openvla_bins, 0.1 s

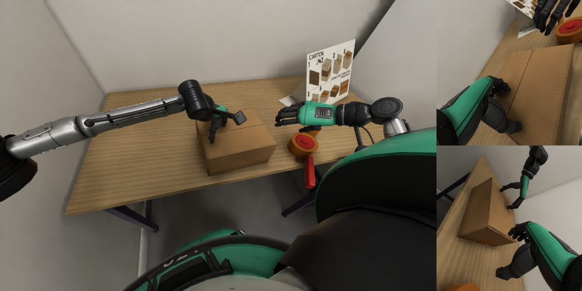R 256 -67 524, -18 13 98, -96 -26 -14, 80, tips 15 -1 124, 21 95 126, 4 94 125, -12 95 122, -28 94 107. L -2 -50 526, -3 60 80, -41 72 -56, 74, tips 14 -2 124, 21 -92 125, 4 -91 125, -12 -93 122, -28 -93 108. Base. Camera 1326, 3 -61 -80

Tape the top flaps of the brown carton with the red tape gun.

137 131 133 124 129 115 213 128 128 128 128 128 128 128 128 128 128 128 128 128 128 128 128 128 128 128 128 128 196 128 128 128 128 128 128 128 128 128 128 128 128 128 128 128 128 128 128
